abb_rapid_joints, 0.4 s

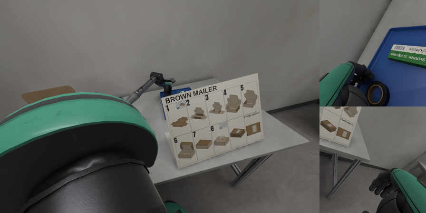R joints 12 37 14 132 62 -87 -9, 441 -241 954, 14 10 -98, 81 56 17, 42, tips 15 18 124, 21 75 125, 4 75 125, -12 76 122, -28 78 109. L joints 26 60 3 63 50 -58 6, 510 672 822, 0 0 -100, -87 -50 0, 78, tips 15 0 125, 21 -93 126, 4 -93 125, -13 -93 122, -28 -94 107. Torso joints 224. Base. Head 57 34. Camera 113 74 1285, 36 69 -63, 83 -54 -12
T_ROB_R: MoveAbsJ [12.4,37.4,13.6,132.4,61.7,-87.2,-9.1], vmax, fine, tool0;
T_ROB_R: g_MoveTo 41.8;
T_ROB_R: Set_thumb [14.8,18.4,124.2];
T_ROB_R: Set_index [21.0,75.1,125.2];
T_ROB_R: Set_middle [3.8,75.3,125.4];
T_ROB_R: Set_ring [-12.2,76.1,122.0];
T_ROB_R: Set_little [-27.6,77.6,109.1];
T_ROB_L: MoveAbsJ [25.6,59.5,3.0,62.8,50.5,-57.7,6.1], vmax, fine, tool0;
T_ROB_L: g_MoveTo 77.8;
T_ROB_L: Set_thumb [14.8,-0.2,124.8];
T_ROB_L: Set_index [20.8,-92.7,125.8];
T_ROB_L: Set_middle [4.1,-93.2,125.2];
T_ROB_L: Set_ring [-12.7,-92.6,122.0];
T_ROB_L: Set_little [-28.2,-94.2,107.1];
Set_torso [223.7];
Set_base [0.0,0.0,0.0];
Set_head [57.2,34.4];

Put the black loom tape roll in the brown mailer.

T_ROB_R: g_MoveTo 42.1;
T_ROB_R: Set_index [20.7,75.6,125.5];
T_ROB_R: Set_middle [3.8,75.3,125.6];
T_ROB_R: Set_little [-27.5,77.7,109.1];
T_ROB_L: MoveAbsJ [25.6,59.4,3.0,62.7,50.4,-57.6,6.1], vmax, fine, tool0;
T_ROB_L: g_MoveTo 72.3;
T_ROB_L: Set_thumb [14.8,-3.2,124.8];
T_ROB_L: Set_index [20.8,-89.7,125.8];
T_ROB_L: Set_middle [4.1,-88.2,125.2];
T_ROB_L: Set_ring [-12.7,-88.7,121.1];
T_ROB_L: Set_little [-27.2,-83.2,109.1];
